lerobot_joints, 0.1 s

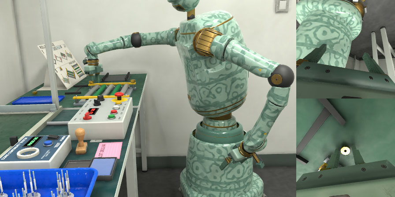R joints 104 41 -94 67 121 -100 97, 652 -324 779, 0 0 -100, -64 -77 0, 36. L joints -49 43 -19 96 141 -21 30, 28 258 485, 23 -59 -78, 93 37 -1, 110. Torso joints 166. Base. Camera 547 1545 1165, -11 -96 -25, -99 12 -4
{"right_j1.pos": 103.7, "right_j2.pos": 40.8, "right_j3.pos": -94.0, "right_j4.pos": 66.8, "right_j5.pos": 120.6, "right_j6.pos": -99.6, "right_j7.pos": 96.6, "right_grip.pos": 33, "left_j1.pos": -48.7, "left_j2.pos": 43.5, "left_j3.pos": -18.5, "left_j4.pos": 96.4, "left_j5.pos": 141.1, "left_j6.pos": -21.2, "left_j7.pos": 30.2, "left_grip.pos": 100, "t1.pos": 165.6, "forward.pos": 0.0, "left.pos": 0.0, "turn_left.pos": 0.0}

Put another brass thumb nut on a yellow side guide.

{"right_j1.pos": 103.8, "right_j2.pos": 40.7, "right_j3.pos": -94.0, "right_j4.pos": 66.6, "right_j5.pos": 120.6, "right_j6.pos": -99.7, "right_j7.pos": 96.6, "right_grip.pos": 16, "left_j1.pos": -48.7, "left_j2.pos": 43.5, "left_j3.pos": -18.5, "left_j4.pos": 96.4, "left_j5.pos": 141.1, "left_j6.pos": -21.2, "left_j7.pos": 30.2, "left_grip.pos": 100, "t1.pos": 165.6, "forward.pos": -0.1, "left.pos": 0.0, "turn_left.pos": 0.0}
